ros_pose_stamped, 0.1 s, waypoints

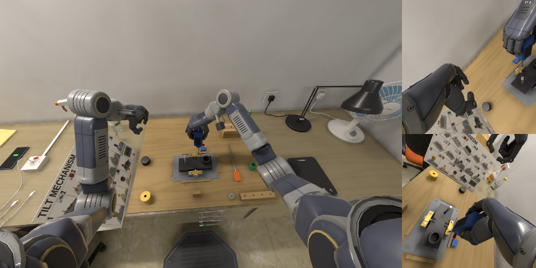R 539 -23 230, 0 -1 -100, 12 99 -1, 36, tips 20 21 124, 21 72 125, 5 71 125, -14 71 121, -28 68 109. L 526 200 324, 0 0 -100, -96 28 0, 11, tips 18 -29 107, 17 -65 108, 7 -44 74, -10 -40 66, -22 -39 59. Base. Head -4 50. Camera 113 -5 759, 64 -5 -77, -7 -100 0
right_pose: {position: {x: 0.5386, y: -0.0228, z: 0.2296}, orientation: {x: 0.060, y: 0.998, z: -0.004, w: 0.003}}
right_gripper: {position: 0.0357}
right_thumb: {thumb_x: 0.0198, thumb_y: 0.0208, thumb_z: 0.1245}
right_index: {index_x: 0.0214, index_y: 0.0717, index_z: 0.1251}
right_middle: {middle_x: 0.0047, middle_y: 0.0712, middle_z: 0.1253}
right_ring: {ring_x: -0.0135, ring_y: 0.0709, ring_z: 0.1209}
right_little: {little_x: -0.0277, little_y: 0.0680, little_z: 0.1089}
left_pose: {position: {x: 0.5259, y: 0.2001, z: 0.3244}, orientation: {x: 0.602, y: -0.799, z: 0.002, w: 0.001}}
left_gripper: {position: 0.0106}
left_thumb: {thumb_x: 0.0177, thumb_y: -0.0289, thumb_z: 0.1066}
left_index: {index_x: 0.0175, index_y: -0.0653, index_z: 0.1076}
left_middle: {middle_x: 0.0066, middle_y: -0.0437, middle_z: 0.0737}
left_ring: {ring_x: -0.0096, ring_y: -0.0401, ring_z: 0.0659}
left_little: {little_x: -0.0216, little_y: -0.0392, little_z: 0.0595}
base: {forward: 0.0000, left: 0.0000, turn_left: 0.000}
head: {pan: -0.074, tilt: 0.871}

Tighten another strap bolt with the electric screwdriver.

right_pose: {position: {x: 0.5380, y: -0.0224, z: 0.2371}, orientation: {x: 0.049, y: 0.999, z: -0.002, w: 0.008}}
right_gripper: {position: 0.0199}
right_thumb: {thumb_x: 0.0252, thumb_y: 0.0572, thumb_z: 0.1105}
right_index: {index_x: 0.0202, index_y: 0.0511, index_z: 0.1192}
right_middle: {middle_x: 0.0049, middle_y: 0.0583, middle_z: 0.1213}
right_ring: {ring_x: -0.0122, ring_y: 0.0665, ring_z: 0.1203}
right_little: {little_x: -0.0276, little_y: 0.0679, little_z: 0.1089}
left_pose: {position: {x: 0.5250, y: 0.2002, z: 0.3247}, orientation: {x: 0.603, y: -0.798, z: -0.003, w: 0.002}}
left_gripper: {position: 0.0105}
left_thumb: {thumb_x: 0.0176, thumb_y: -0.0290, thumb_z: 0.1066}
left_index: {index_x: 0.0174, index_y: -0.0652, index_z: 0.1075}
left_middle: {middle_x: 0.0066, middle_y: -0.0438, middle_z: 0.0739}
left_ring: {ring_x: -0.0096, ring_y: -0.0401, ring_z: 0.0654}
left_little: {little_x: -0.0214, little_y: -0.0392, little_z: 0.0595}
base: {forward: 0.0000, left: 0.0001, turn_left: 0.000}
head: {pan: -0.067, tilt: 0.871}
